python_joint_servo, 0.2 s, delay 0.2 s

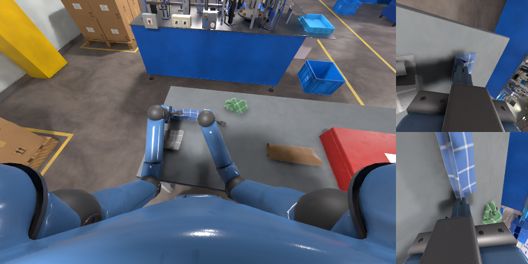R joints -26 14 107 -20 -88 -62, 588 -53 847, 61 -8 -79, 78 -11 61, 2. L joints -4 13 109 2 -84 87, 618 165 848, 61 -8 -79, 78 -10 61, 2. Torso joints 570. Base. Head 0 58. Camera 99 0 1482, 53 0 -85, 0 -100 0
right.servo_j([-0.451, 0.241, 1.875, -0.343, -1.544, -1.078])
right.gripper.move(0.002)
left.servo_j([-0.078, 0.220, 1.909, 0.037, -1.471, 1.525])
left.gripper.move(0.002)
torso.move(0.570)
base.move(0.000, 0.000, 0.000)
head.move(-0.001, 1.013)

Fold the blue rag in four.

right.servo_j([-0.505, 0.128, 1.934, -0.412, -1.438, -1.008])
right.gripper.move(0.000)
left.servo_j([-0.074, 0.090, 1.987, 0.042, -1.340, 1.516])
left.gripper.move(0.001)
